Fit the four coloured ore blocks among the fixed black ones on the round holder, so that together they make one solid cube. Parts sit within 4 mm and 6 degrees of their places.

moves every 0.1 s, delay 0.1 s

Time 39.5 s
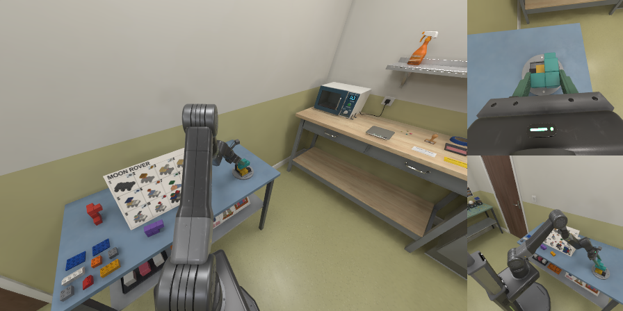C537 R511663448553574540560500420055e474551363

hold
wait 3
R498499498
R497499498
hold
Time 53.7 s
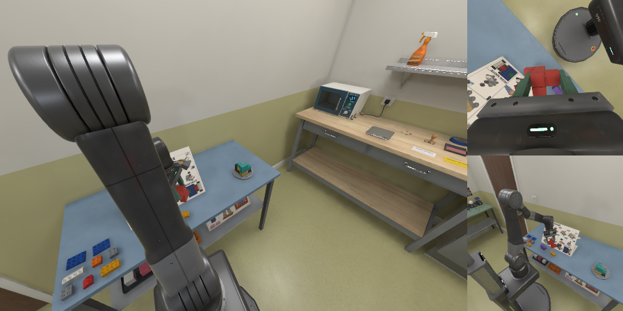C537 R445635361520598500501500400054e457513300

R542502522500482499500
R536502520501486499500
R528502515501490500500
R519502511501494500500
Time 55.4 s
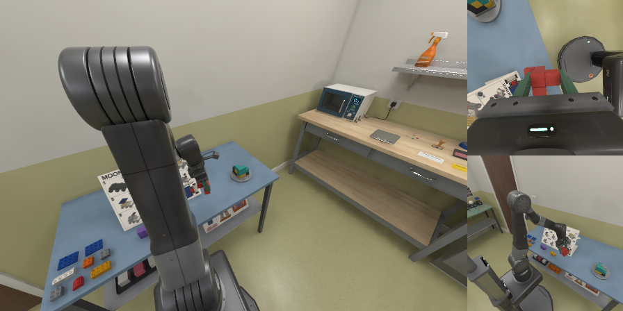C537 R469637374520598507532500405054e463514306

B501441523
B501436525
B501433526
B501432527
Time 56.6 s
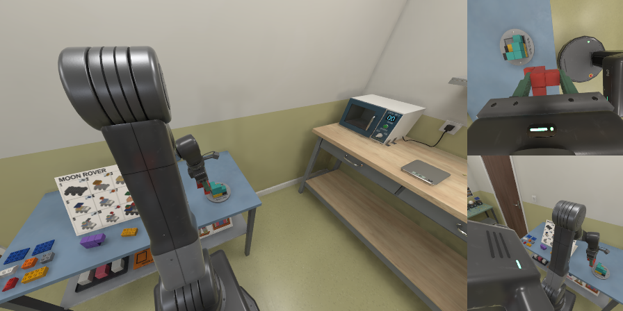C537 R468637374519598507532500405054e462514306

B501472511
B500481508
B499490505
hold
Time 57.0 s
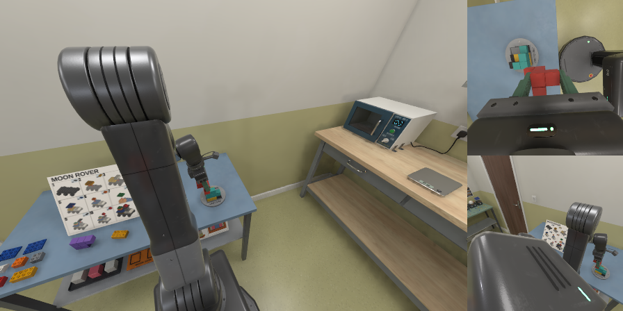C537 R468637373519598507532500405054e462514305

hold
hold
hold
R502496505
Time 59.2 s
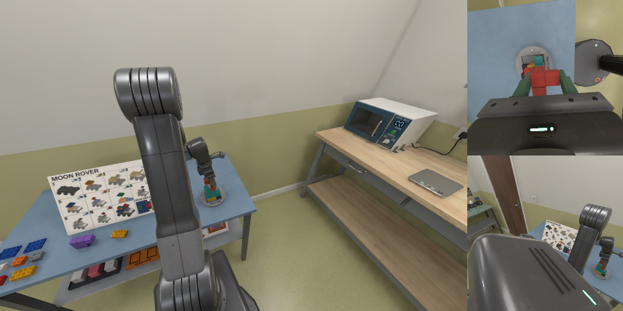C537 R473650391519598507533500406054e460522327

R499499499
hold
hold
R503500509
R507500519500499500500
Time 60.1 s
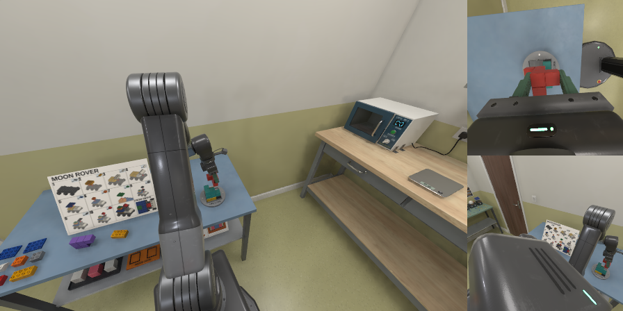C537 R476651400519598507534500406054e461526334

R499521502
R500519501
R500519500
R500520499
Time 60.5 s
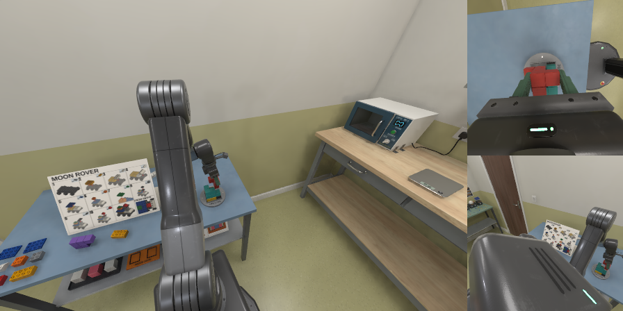C537 R476660402519598507534500406054e460531341

R499519498
R499518498
R498515497
R499512497
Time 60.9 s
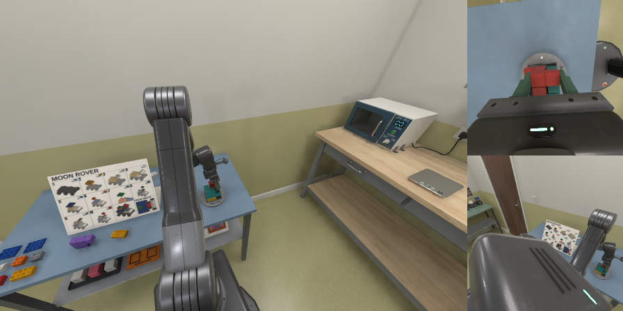C537 R476669402519598507534500406054e459535347

R499510498
R500509499
R500506499
hold
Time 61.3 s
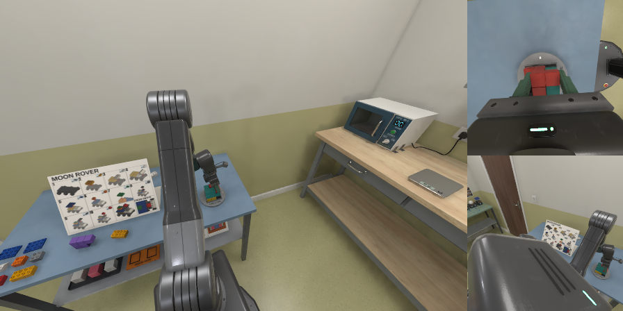C537 R476674402520598507534500406054e458538350

R499503501
hold
hold
R499501500501500500514
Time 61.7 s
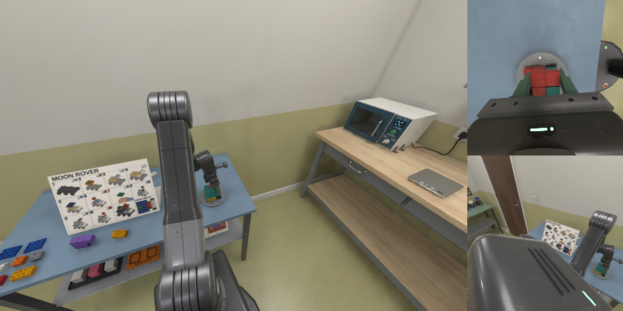C537 R476675402520598507534500406054e458539351

R499501500501500500512
hold
hold
hold
hold
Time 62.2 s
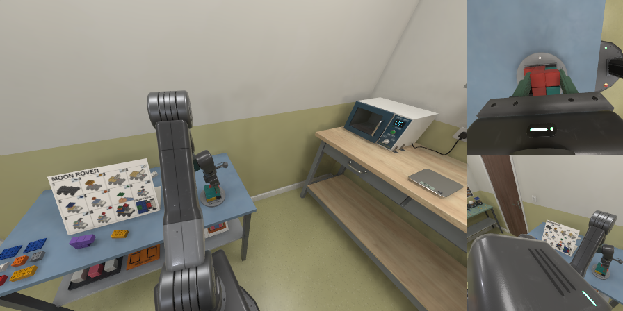C537 R476675402520598507534500406054e458539351

hold
hold
R500496499
R499491498
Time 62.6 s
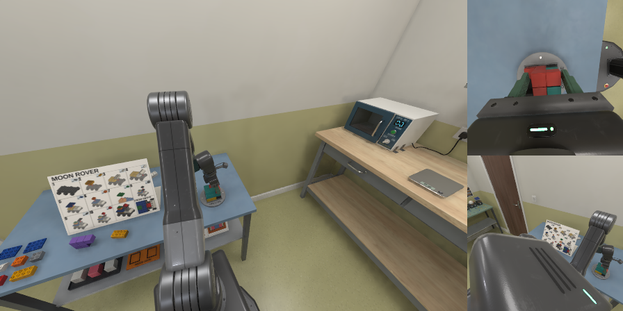C537 R476675402520598507534500406066e458539351

R496482497
R493472496
R484465492500500500540
R473461486
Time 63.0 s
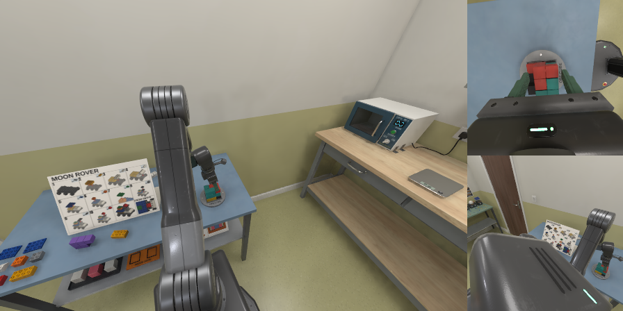C537 R473666401520598508534501406066e458534345

R463464481500498500500
R457472477500495499500
R453480474500492498500
R452485473501490498500
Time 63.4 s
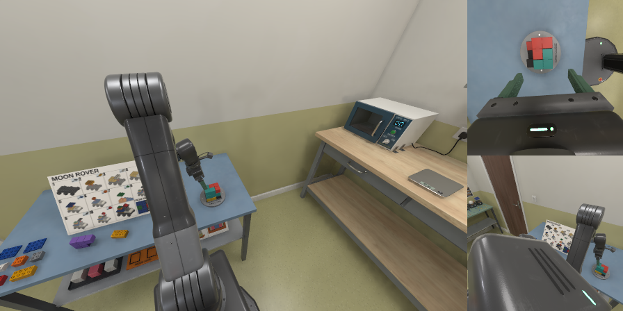C537 R456652392521597509539500408104e453525330

R452489472501489497500
R453492471501488497500
R453494472502486498500
R453495471502485498500
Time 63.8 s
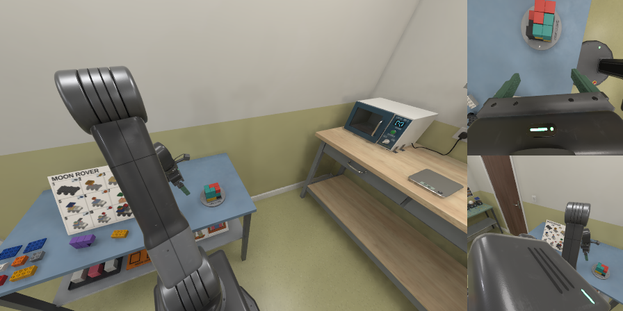C537 R436648380523596515554500416106e445521318

R453495471502485497500
R453496470503484497500
R453498469503484497500
R452500469503483498500
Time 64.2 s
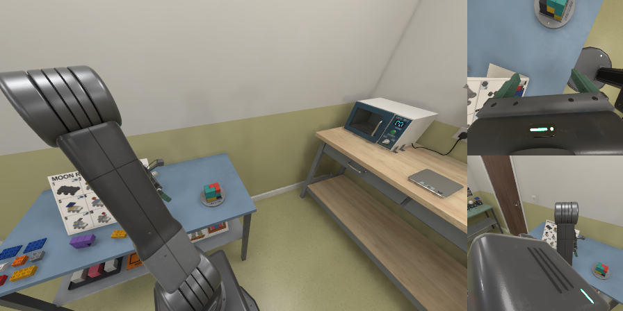C537 R415646367523594525573500431106e438520308

R452501470503482498500
R452500471503482498500
R452499473504482498500
R452500473504482498500
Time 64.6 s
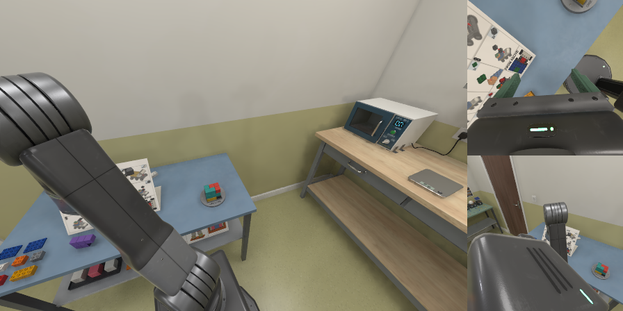C537 R394645355519591536588500453106e430521299

R452502472504483499500
R451502471504483499500
R450502471504483499500
R450504470504483500500
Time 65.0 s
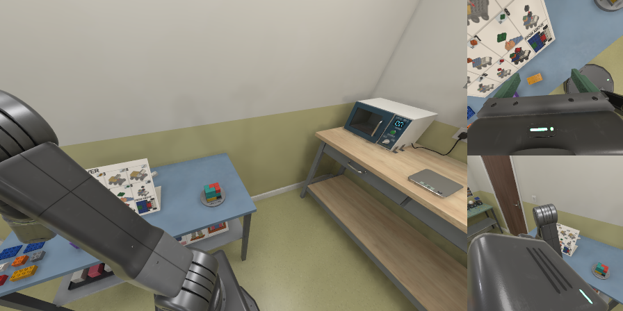C537 R372646342511588546597499477106e421524292

R450507470503484500500
R450509472503485500500
R450513475504486501500
R451520478503487501500
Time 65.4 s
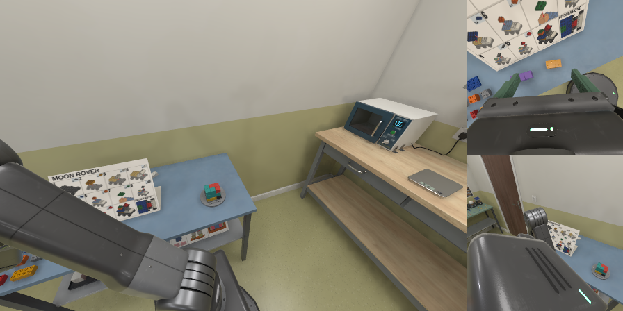C537 R350649329500585552600499501106e410531284

R457527483502489501500
R467530490502491501500
R478527497502493501500
R488522501501495501500
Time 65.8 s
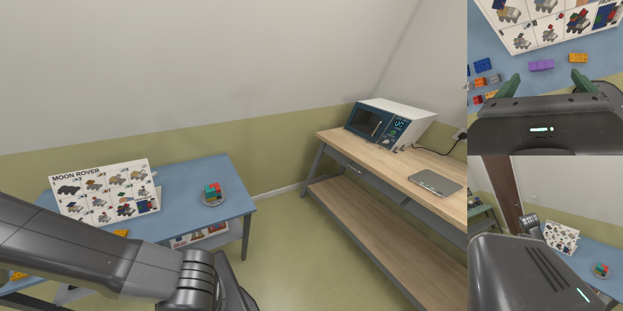C537 R333661323492583555599499516106e397542280

R495516503
R499510504
R501506503
R501503501
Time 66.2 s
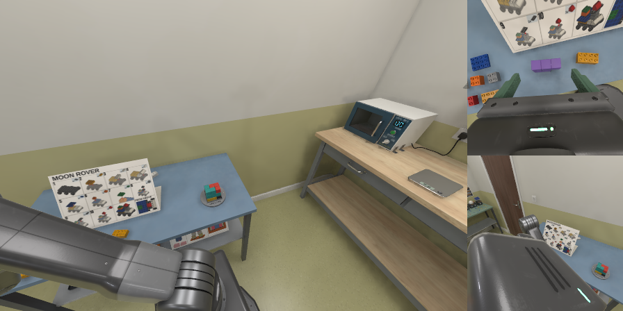C537 R330668324490583555598500519106e392547281

hold
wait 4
R502499501
hold
R502499501
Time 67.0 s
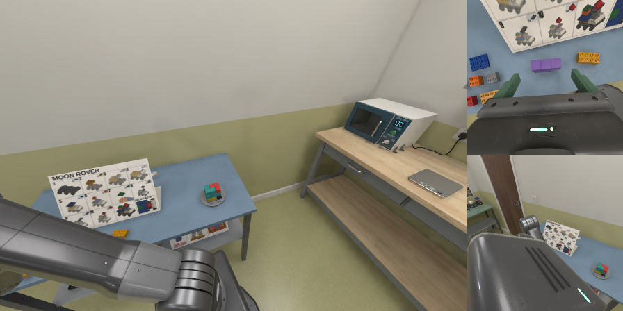C537 R330668324490583555598500519106e391548281

hold
hold
R501509504
R501519509
R499525514
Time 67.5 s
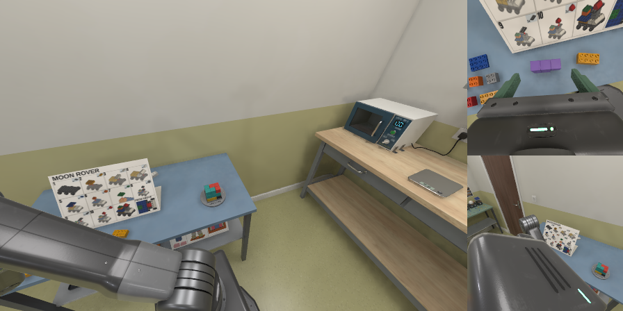C537 R330670325490583555598500519106e390549282

R498525515
R499522513
R500516511
R501510507
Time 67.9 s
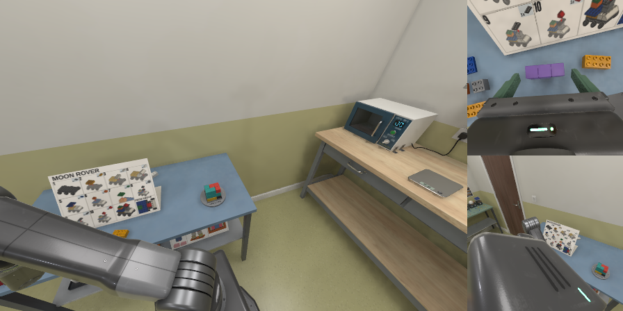C537 R330681331490583555598500519106e385557286

R501506503
hold
hold
R501499500
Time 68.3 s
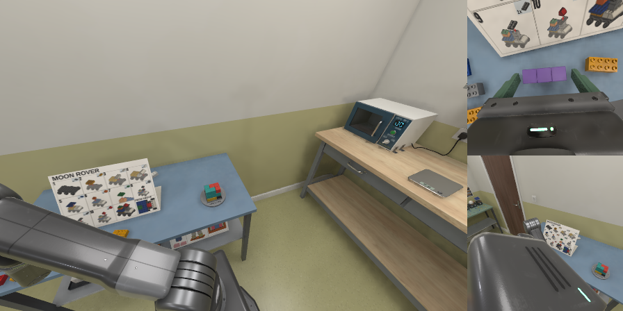C537 R329684333490583555598500519106e383559288

hold
R501499500500499500460
R501499500500499500460
R502499500500500500460
hold
R501499500500500500460
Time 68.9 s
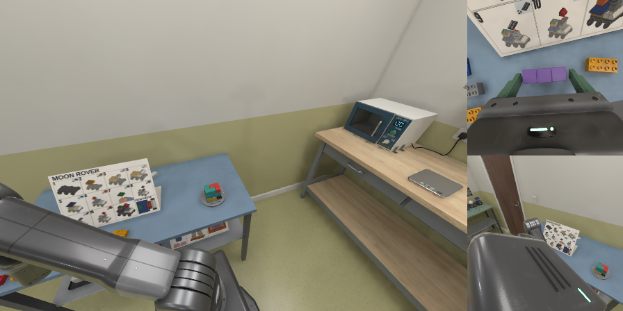C537 R329684333489583555598500519086e383559288

R501499500500500500490
R501498500500500500490
R501494500500500500490
R501487500
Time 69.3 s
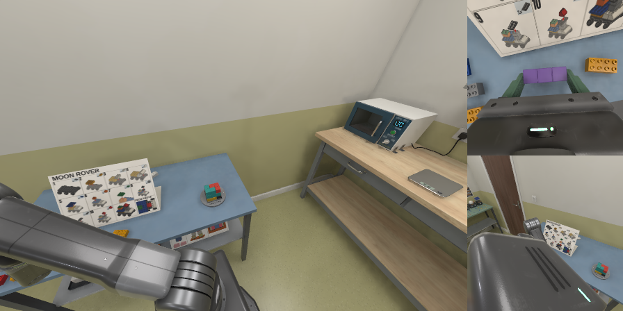C537 R329684333490583555598499519082e384559288

R501479499
R501475498
R501476499
R502481500
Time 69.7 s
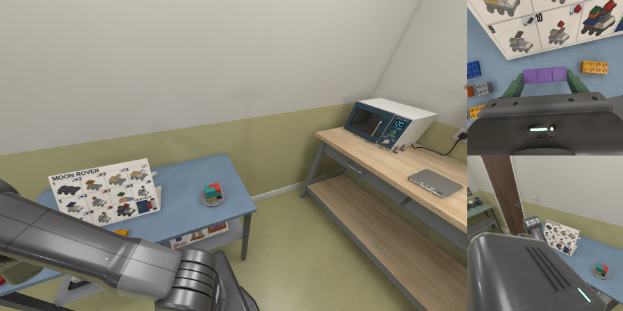C537 R329675333489583555598500520082e387554287

R501489500
R501496500
hold
hold
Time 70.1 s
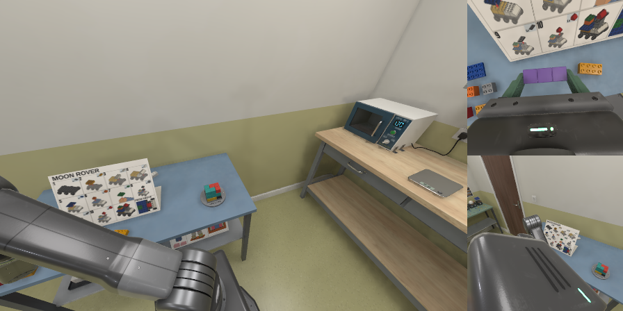C537 R329671333490583555598499519082e389551287

R506489503
R512478507500501501500
R521469512500504501500
R529465516500508500500
R535465519500514500500
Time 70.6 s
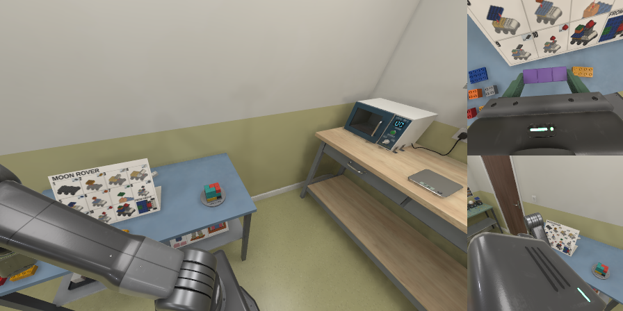C537 R334663336490583555599500517082e395544288

R539467521501520500500
R540471523501524499500
R540474524500526499500
R541478524500527500500
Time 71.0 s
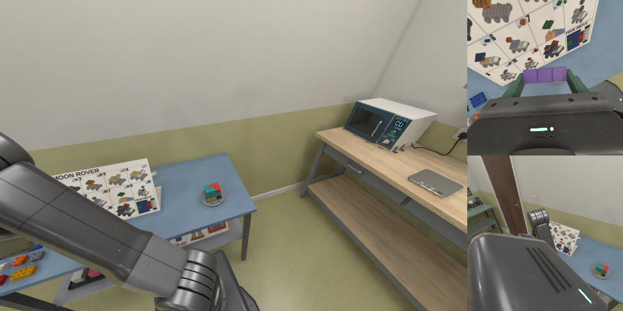C537 R350649346505583556599500490082e406535291

R542481523500528500500
R542484522500528499500
R541485522500528499500
R541487521500529500500
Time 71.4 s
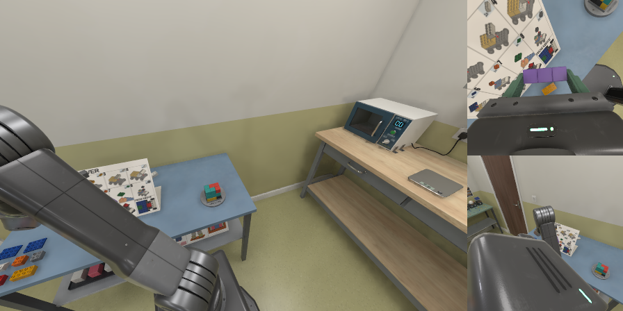C537 R367641356527583548587500451082e412531297

R540489520500529500500
R539492518500529499500
R538493516501529499500
R537495517501529499500
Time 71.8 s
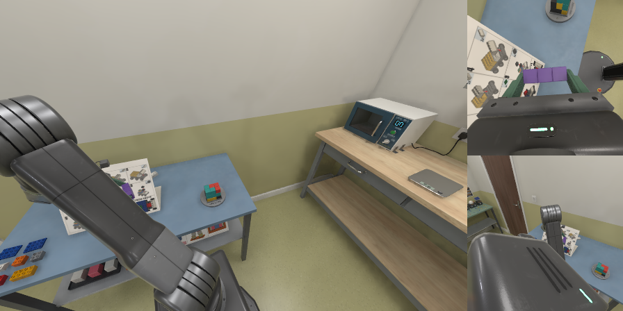C537 R384636364545583532558500419082e416530304

R536496519500529500500
R536498519500529500500
R535498519500529500500
R535498519500529500500
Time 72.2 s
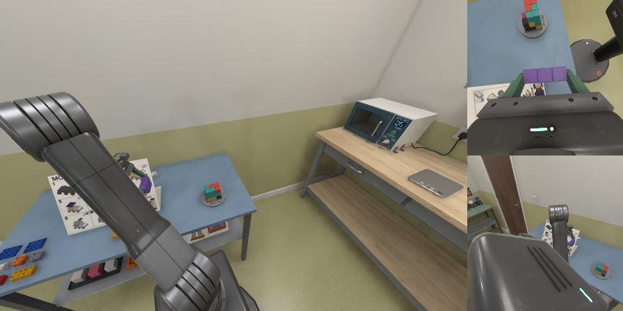C537 R400635372555583510517500401082e420531314

R535499519500529500500
R535500519500529500500
R535501519500528500500
R537503519500528500500
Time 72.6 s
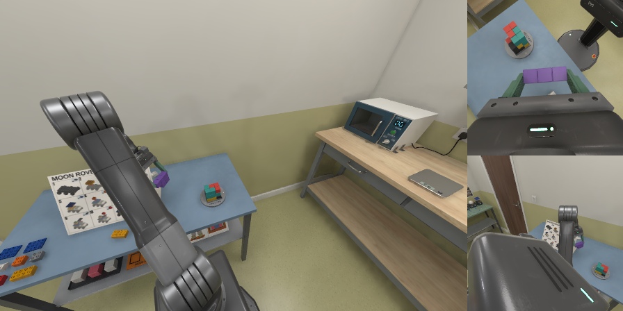C537 R415635381553583485473500404082e425534326

R538505519500528500500
R536508520500527500500
R535511521500526500500
R534518521500526500500
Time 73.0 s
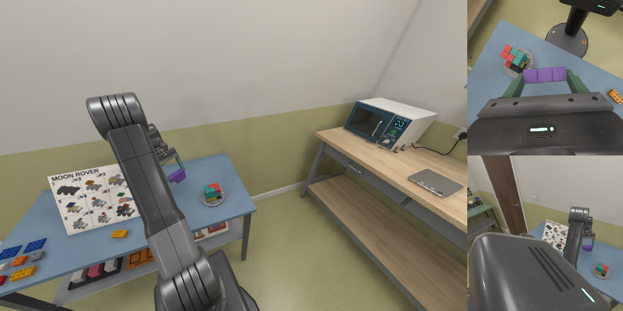C537 R430637390542583464435500424082e433538339

R533524520501524500500
R530525518501520500500
R526523515500517500500
R520519511500512500500
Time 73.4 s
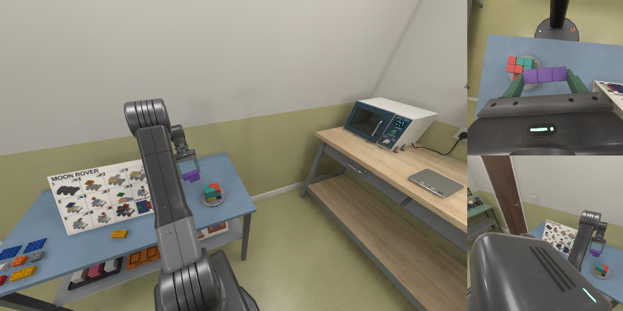C537 R444647399526583451412500452082e442545352

R514515508500507499500
R507510504501504499500
R503506501501503500500
R502503499
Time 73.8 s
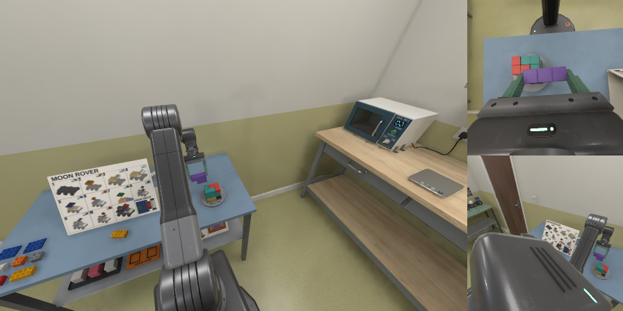C537 R451654403520583448407500464082e446551359

R501502500
hold
hold
hold
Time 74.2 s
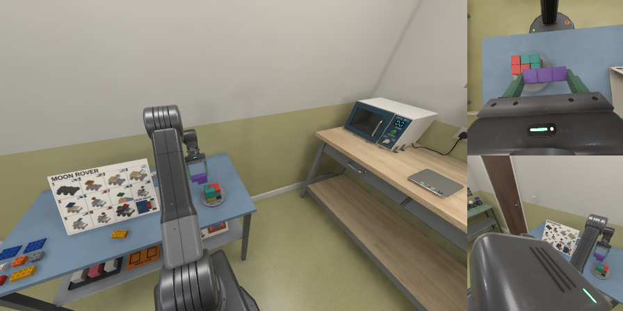C537 R451656404519583448406500466082e447552359

hold
R500499498
R499499498
R499499498
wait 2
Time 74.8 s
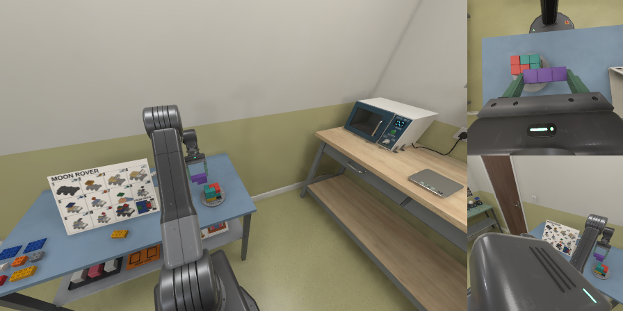C537 R451656403519583448406500466082e447551359

R509500502499501500500
R518500506
R524500509
R525501509
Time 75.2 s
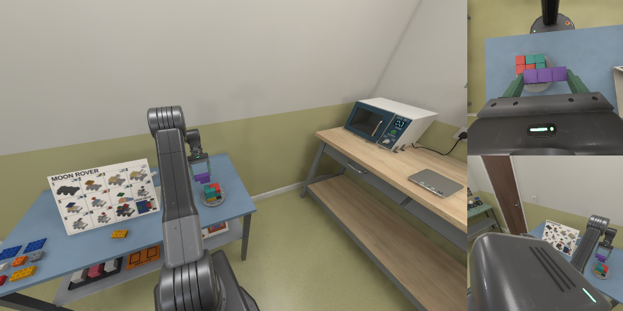C537 R456656405518583447406500466082e449553361

R522505507
R516510505
R508514502
R502517500
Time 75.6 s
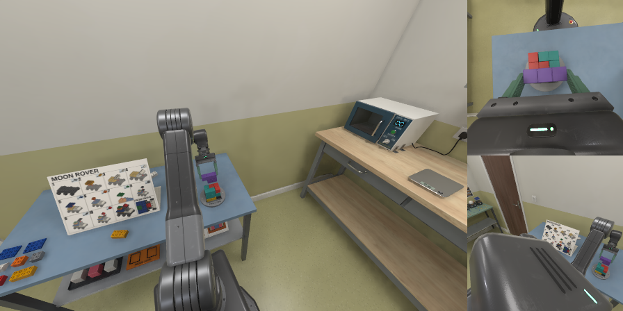C537 R464659409518583447406499466082e453555364

R500518499
R500519499
R500518498
R500518497
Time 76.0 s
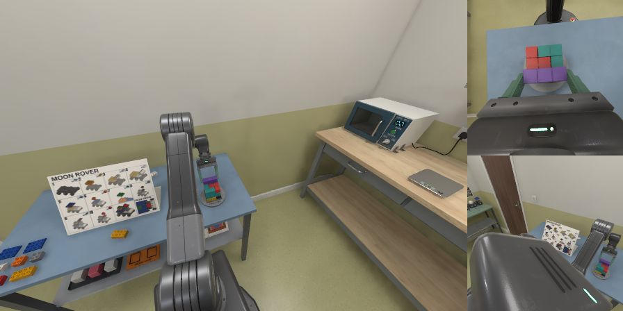C537 R465668409519583447406500466082e453560367

R500514497
R500510498
R500506498
R500503499
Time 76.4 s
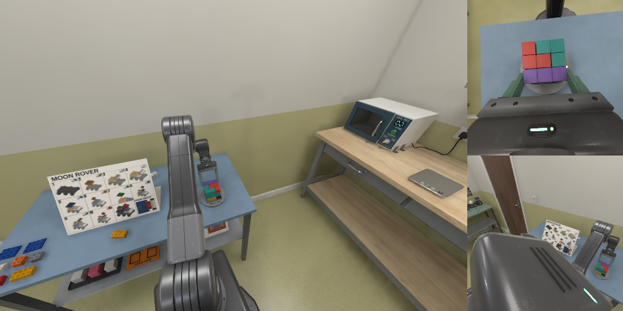C537 R465674408519583447406500466082e453564369

hold
hold
R499502499500501500514
R499502499500501500513
hold
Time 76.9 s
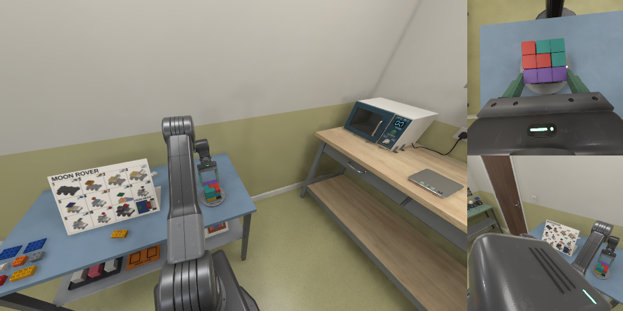C537 R465674408518583447406499467082e453564370

R500502499501500500500
hold
R500498498
R499496500
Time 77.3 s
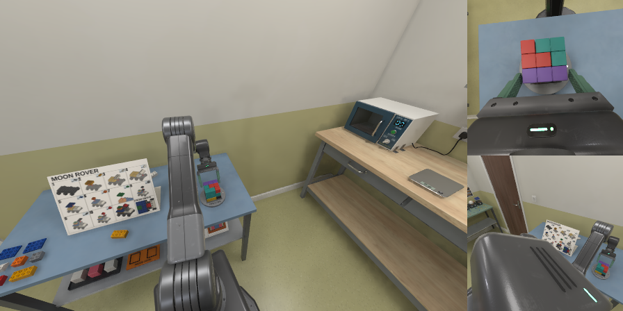C537 R465675408518583447406500467095e453564370

R498491504
R496483509
R494474513
R493465517500500500515
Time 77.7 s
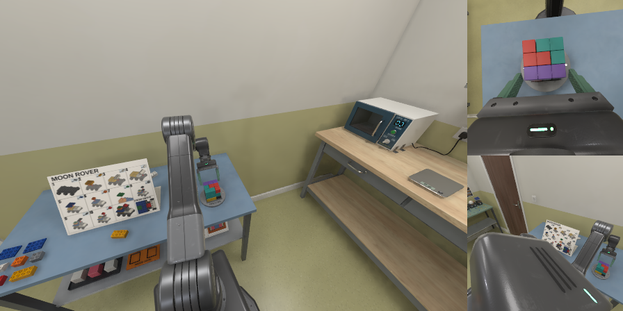C537 R464671410518583447406500467095e453563369

R494457518
R495455515
R495459510
R497468506
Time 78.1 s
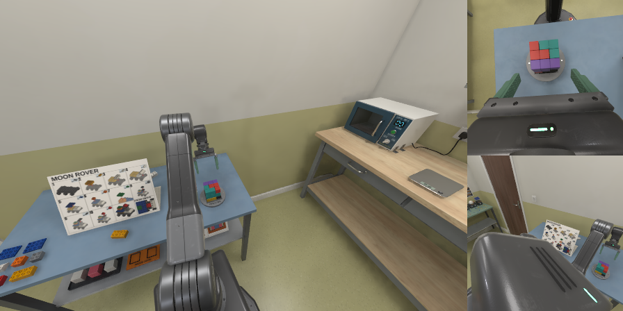C537 R461654418518583447406500467110e453560367

R498478503
R499486501
R499492500
R500496499
